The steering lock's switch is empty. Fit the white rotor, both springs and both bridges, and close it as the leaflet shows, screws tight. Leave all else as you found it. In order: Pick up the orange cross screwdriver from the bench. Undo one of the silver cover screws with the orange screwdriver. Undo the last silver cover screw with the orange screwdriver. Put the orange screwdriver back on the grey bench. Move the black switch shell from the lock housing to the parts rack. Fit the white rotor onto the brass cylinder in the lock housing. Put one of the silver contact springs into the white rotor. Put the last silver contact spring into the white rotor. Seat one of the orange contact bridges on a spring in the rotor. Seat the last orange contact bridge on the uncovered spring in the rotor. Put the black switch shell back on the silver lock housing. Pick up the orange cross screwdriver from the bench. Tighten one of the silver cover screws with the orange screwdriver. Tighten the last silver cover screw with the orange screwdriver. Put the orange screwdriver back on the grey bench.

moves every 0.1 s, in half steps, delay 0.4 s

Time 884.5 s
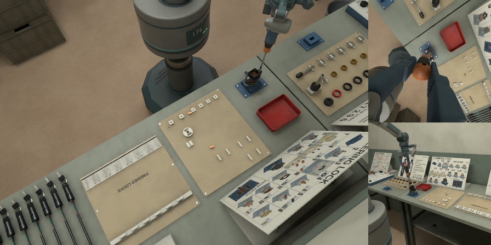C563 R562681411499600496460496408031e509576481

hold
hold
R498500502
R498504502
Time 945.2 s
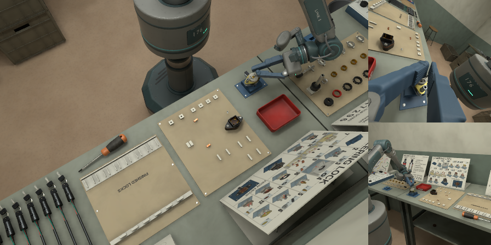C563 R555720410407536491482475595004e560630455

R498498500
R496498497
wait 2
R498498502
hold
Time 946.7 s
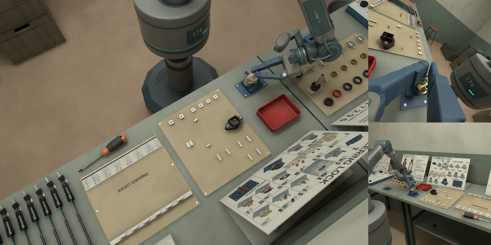C563 R554721410407536492482475595004e560630455

hold
hold
hold
hold
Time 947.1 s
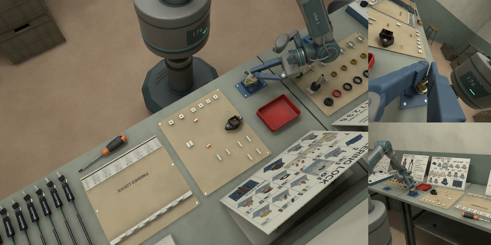C563 R554723411407536492482475595004e561631455

hold
hold
R498500500
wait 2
R498500502
hold
R498500502
R498500500
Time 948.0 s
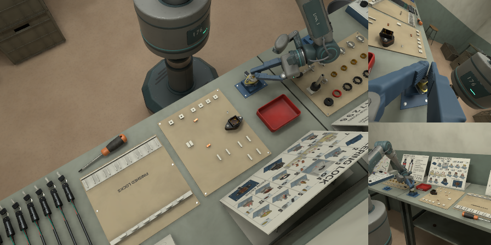C563 R554723410407536492482475595004e561632455

hold
R498500502
R498500502
R498498502
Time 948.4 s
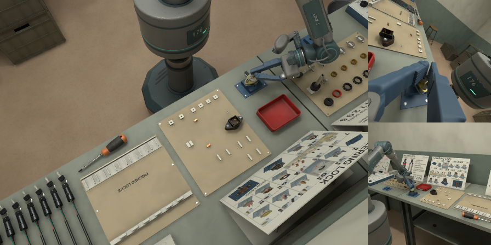C563 R554724410407536492482475595004e561632455

hold
hold
hold
hold
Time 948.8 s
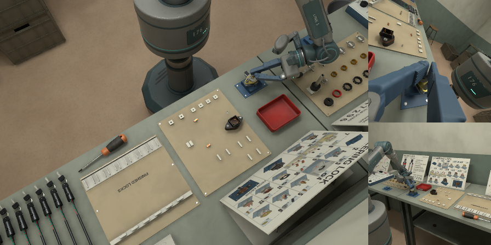C563 R554724410407536492482475595004e561632455

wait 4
R498496502
hold
hold
R498498502
hold
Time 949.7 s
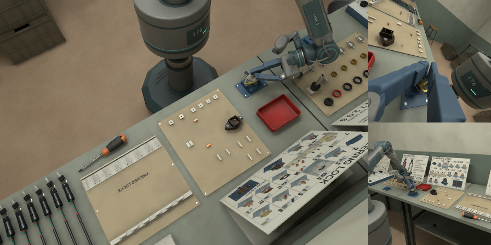C563 R554724410407536492482475595004e561632455

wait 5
R498498502500500500503
hold
hold
hold
hold
R498496500
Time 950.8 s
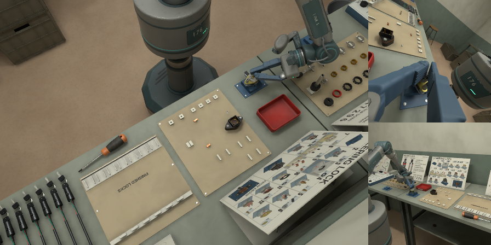C563 R554724411407536492482475595004e561632455

hold
hold
hold
hold
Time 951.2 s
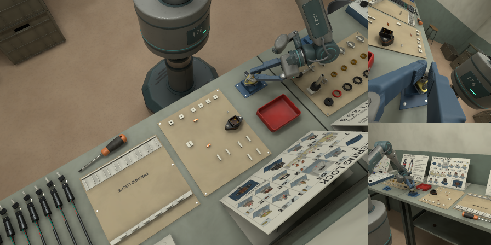C563 R554724411407536492482475595008e561632455

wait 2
R496478501500504500512
R492462498499512496500
R480464488496540487500
R469478480496572481500
R465492471494592480500
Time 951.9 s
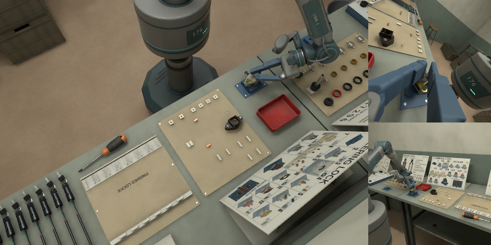C563 R554723410407536492482475595008e561632455

R465500469493598482500
R465502469492600486500
R468500467494602491500
R472500464497604493500
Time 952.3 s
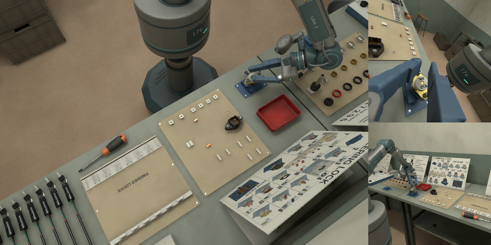C563 R551717408412544517508477597020e553630447

R475500463499604494500
R475500463503602496500
R477498461507602497500
R481508460511602498500
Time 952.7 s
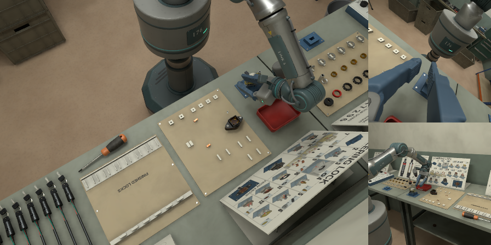C563 R545717401449553568569478569020e534637428

R485518462513602496500
R492530468517598497500
R493536472519592496500
R496536477517580495500
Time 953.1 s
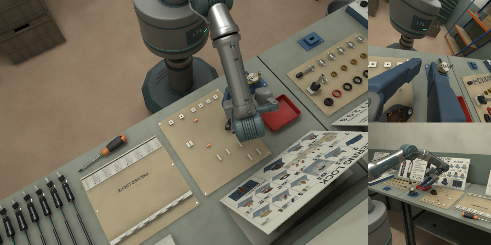C563 R539717391511552585597475503020e510638417

R495530483513564496500
R498528491506538499500
R498526498
R500516500
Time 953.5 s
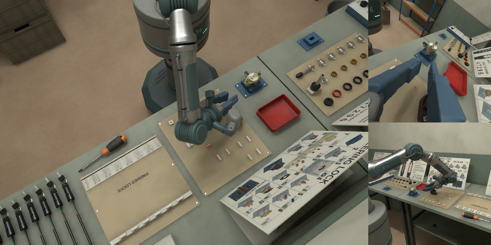C563 R537723383566541562574477436020e490635415

hold
hold
hold
hold
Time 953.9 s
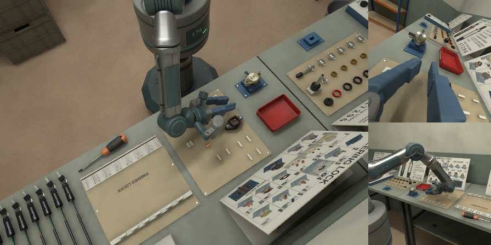C563 R536730380583537542550481416020e483634415

hold
R501498504
hold
R501496504
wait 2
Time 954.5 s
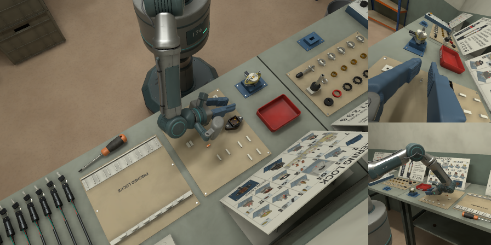C563 R536731380583537542551481416020e483635415

hold
hold
hold
R499498504500502500500
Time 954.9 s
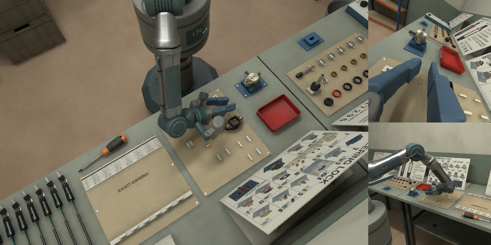C563 R536731380583537542551481416020e483634415

hold
R500496502500500500500
hold
hold
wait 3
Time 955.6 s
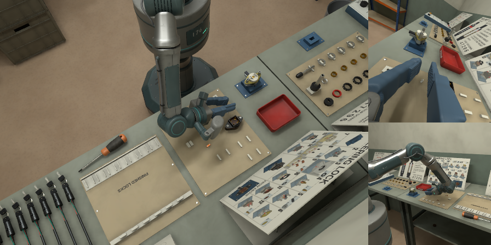C563 R536731380583537541550481415020e483634415

R502510502500500500490
R504522503
R504524503
R502518502
R499510504498500500500
hold
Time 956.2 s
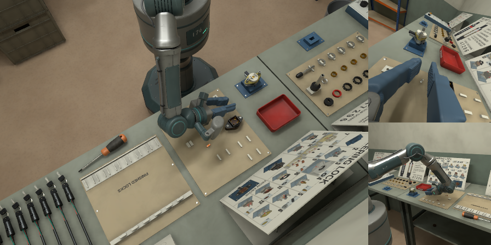C563 R536732380583537541550481416020e483635415

hold
hold
R500498502
R500502502
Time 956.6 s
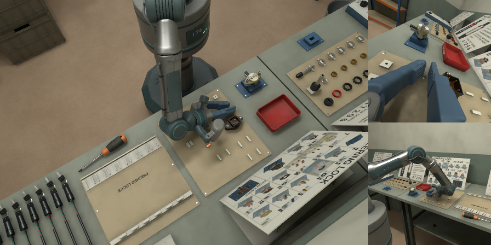C563 R537736380583537541550481416010e483639414

R500506502
R500508502
R500498502
hold
hold
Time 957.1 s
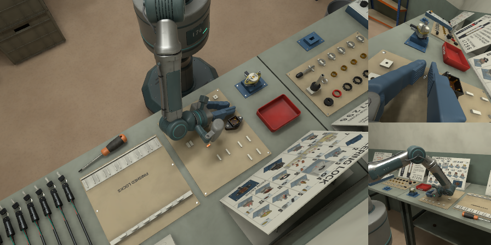C563 R537737380583537541550481416010e483639414

hold
hold
hold
R500496502
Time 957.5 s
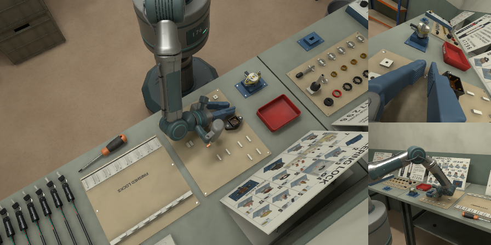C563 R537737380583537541550481416010e483639413

R499494504
hold
R497494504
hold
R499496504
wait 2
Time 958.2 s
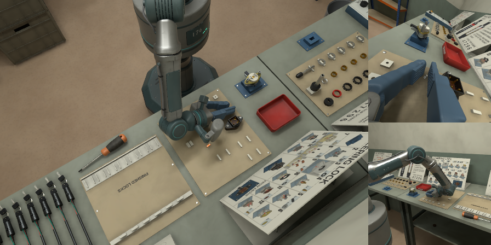C563 R537736381583537541550481416010e483639414

R500496502500500500496
hold
hold
hold
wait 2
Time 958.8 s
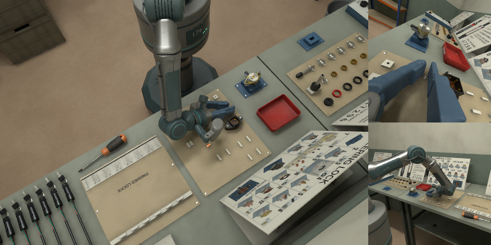C563 R536736381583537541550481416010e483638414

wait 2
R503480507
R508460512500502498500
R526452534497510495500
R546454558495520493500
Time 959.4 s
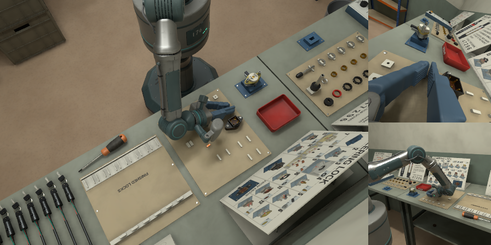C563 R536736381583537541550481416003e483638414

R559454574496524491500
R564454579495526493500
R563458577496526499500
R556462572497524504500
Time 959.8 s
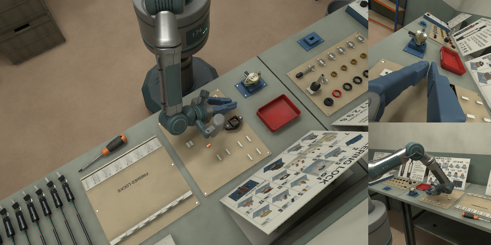C563 R539730384585536538547480414003e484631416

R545470562497518504500
R535480550499514504500
R521498528500508502500
R508512512
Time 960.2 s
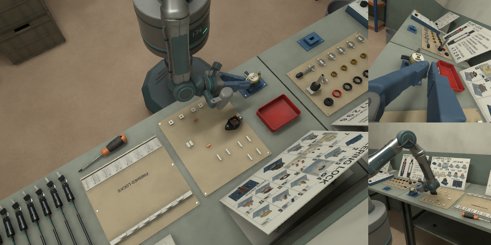C563 R552721400592534519528475407003e489613426

R501512504
hold
hold
hold
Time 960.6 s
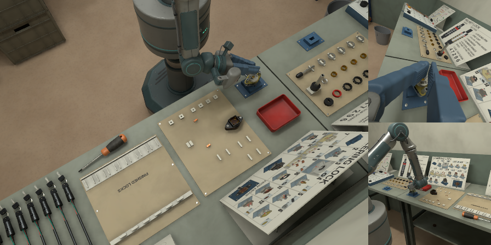C563 R560718410593536508518475405003e495604433

hold
hold
R500498502
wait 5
R501502496
